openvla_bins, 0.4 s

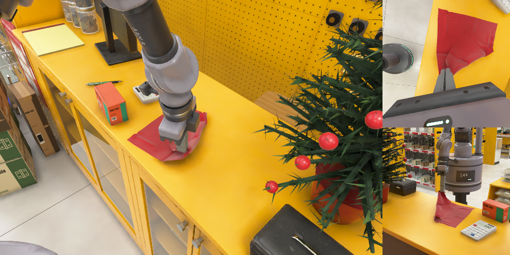R -23 47 695, 4 57 82, 33 -78 53, 2. Camera 1580, 4 -74 -68

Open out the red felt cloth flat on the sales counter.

149 166 132 135 118 112 0
